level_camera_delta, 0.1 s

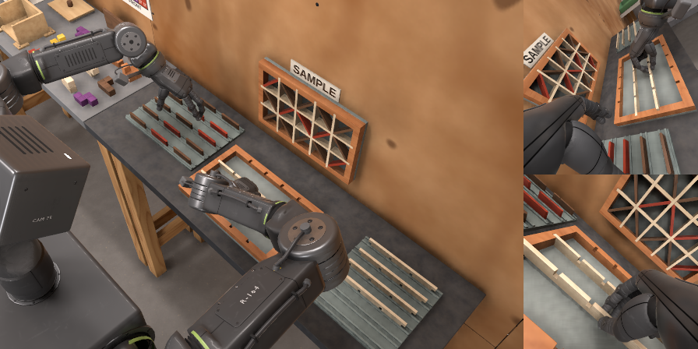R -45 964 696, -1 100 8, 66 -6 74, 1, tips 13 35 104, 18 49 105, 4 49 102, -9 33 55, -17 33 50. L -191 852 887, 0 100 0, -97 0 26, 81, tips 13 11 103, 20 -89 104, 6 -90 105, -8 -33 56, -18 -33 50. Base. Camera 995, 0 78 63, 100 0 0

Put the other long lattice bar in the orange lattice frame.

R501505501491500509499t501510496i499492497m500494497r500500500l500500500 L500500500t500500500i500500500r500500500l500500500 B500500500
